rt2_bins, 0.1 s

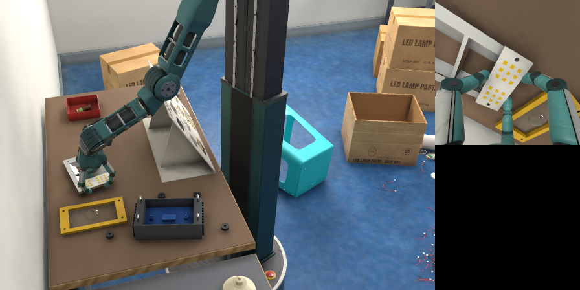R 461 -143 24, 0 0 -100, 16 99 0, 59, tips 0 -44 153, 30 17 151, -30 17 151. Base. Camera 988 1107 1117, -53 -62 -58, -76 65 0

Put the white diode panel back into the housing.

0 128 128 131 128 128 128 178 128 128 128 128 128 128 128 128 128 128 128 128
